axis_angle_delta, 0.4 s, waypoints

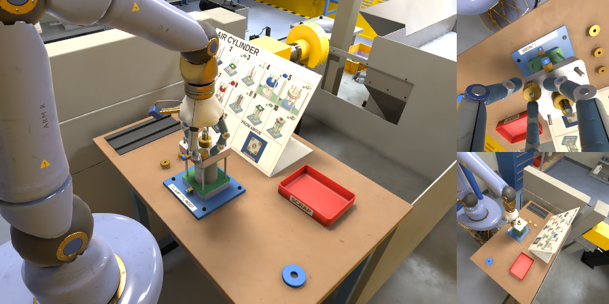R 394 32 163, 0 0 -100, 89 46 0, 35, tips 0 -26 146, 22 13 146, -22 13 146. Base. Camera 1 -407 646, 57 52 -64, 69 -72 3

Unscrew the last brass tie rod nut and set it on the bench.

position: 0.0 0.0 0.1; rotation: 0.01 -0.01 -1.00 18.0; gripper: 3.6; thumb: 0.0 0.1 0.0; index: 0.0 0.0 0.0; middle: 0.0 0.0 0.0
base: 0.0 0.0 0.0
